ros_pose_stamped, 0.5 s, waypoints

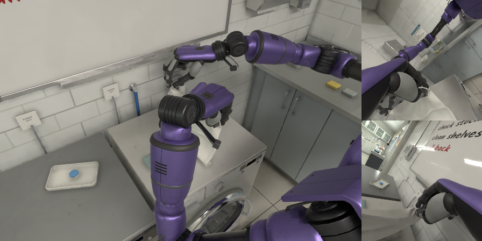R 901 224 235, 24 42 -87, 53 69 49, 0, tips 30 73 215, 42 99 219, 10 97 217, -17 75 98, -38 73 89. L 578 225 238, 23 -34 -91, -22 89 -39, 0, tips 25 -70 218, 43 -90 220, 11 -91 220, -18 -75 98, -39 -74 89. Camera 60 766 898, 61 -43 -67, -57 -82 1
right_pose: {position: {x: 0.9007, y: 0.2237, z: 0.2354}, orientation: {x: 0.303, y: 0.919, z: 0.248, w: 0.051}}
right_gripper: {position: 0.0000}
right_thumb: {thumb_x: 0.0302, thumb_y: 0.0735, thumb_z: 0.2153}
right_index: {index_x: 0.0419, index_y: 0.0993, index_z: 0.2187}
right_middle: {middle_x: 0.0099, middle_y: 0.0968, middle_z: 0.2174}
right_ring: {ring_x: -0.0173, ring_y: 0.0753, ring_z: 0.0979}
right_little: {little_x: -0.0384, little_y: 0.0730, little_z: 0.0888}
left_pose: {position: {x: 0.5776, y: 0.2245, z: 0.2378}, orientation: {x: -0.132, y: 0.969, z: -0.189, w: 0.092}}
left_gripper: {position: 0.0000}
left_thumb: {thumb_x: 0.0252, thumb_y: -0.0700, thumb_z: 0.2181}
left_index: {index_x: 0.0425, index_y: -0.0898, index_z: 0.2195}
left_middle: {middle_x: 0.0107, middle_y: -0.0914, middle_z: 0.2201}
left_ring: {ring_x: -0.0177, ring_y: -0.0749, ring_z: 0.0978}
left_little: {little_x: -0.0389, little_y: -0.0736, little_z: 0.0888}

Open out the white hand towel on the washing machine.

right_pose: {position: {x: 0.9020, y: 0.1546, z: 0.1788}, orientation: {x: 0.301, y: 0.929, z: 0.210, w: 0.046}}
right_thumb: {thumb_x: 0.0303, thumb_y: 0.0999, thumb_z: 0.2044}
right_index: {index_x: 0.0385, index_y: 0.0832, index_z: 0.2126}
right_middle: {middle_x: 0.0095, middle_y: 0.0845, middle_z: 0.2112}
right_ring: {ring_x: -0.0175, ring_y: 0.0757, ring_z: 0.0974}
right_little: {little_x: -0.0372, little_y: 0.0722, little_z: 0.0895}
left_pose: {position: {x: 0.5761, y: 0.1549, z: 0.1826}, orientation: {x: -0.138, y: 0.976, z: -0.153, w: 0.078}}
left_thumb: {thumb_x: 0.0299, thumb_y: -0.1081, thumb_z: 0.2027}
left_index: {index_x: 0.0373, index_y: -0.0732, index_z: 0.2126}
left_middle: {middle_x: 0.0092, middle_y: -0.0728, middle_z: 0.2105}
left_ring: {ring_x: -0.0180, ring_y: -0.0755, ring_z: 0.0974}
left_little: {little_x: -0.0382, little_y: -0.0735, little_z: 0.0888}
